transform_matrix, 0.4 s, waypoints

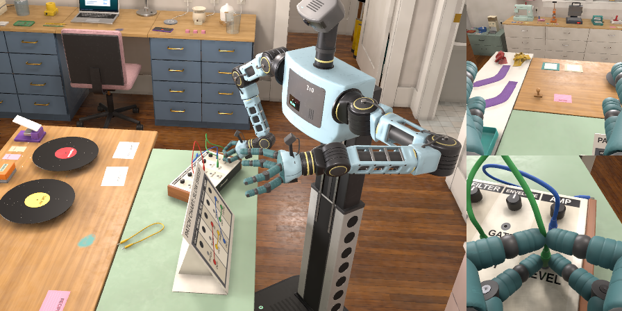R 139 -494 88, 61 -62 -48, -70 -71 3, 0, tips 19 -6 109, 19 9 109, -19 11 128, -19 -9 128. L 544 331 630, 88 -45 -15, -45 -89 0, 112, tips 19 66 131, 19 -66 131, -19 -66 131, -19 66 131. Base. Camera 1134 1234 1374, -43 -72 -54, -86 50 2
right matrix: 0.362 -0.701 0.614 0.139 -0.321 -0.712 -0.624 -0.494 0.875 0.029 -0.483 0.088; gripper: 0.000; thumb: 0.019 -0.006 0.109; index: 0.019 0.009 0.109; middle: -0.019 0.011 0.128; ring: -0.019 -0.009 0.128
left matrix: 0.136 -0.455 0.880 0.544 -0.065 -0.891 -0.450 0.331 0.989 0.005 -0.151 0.630; gripper: 0.112; thumb: 0.019 0.066 0.131; index: 0.019 -0.066 0.131; middle: -0.019 -0.066 0.131; ring: -0.019 0.066 0.131
base: 0.000 0.000 0.000

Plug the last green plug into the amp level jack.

right matrix: 0.364 -0.702 0.613 0.139 -0.325 -0.712 -0.622 -0.494 0.873 0.027 -0.487 0.083; gripper: 0.001; thumb: 0.019 -0.001 0.106; index: 0.019 0.000 0.103; middle: -0.019 0.002 0.124; ring: -0.019 -0.001 0.124
left matrix: 0.137 -0.455 0.880 0.544 -0.065 -0.891 -0.450 0.330 0.988 0.005 -0.152 0.631
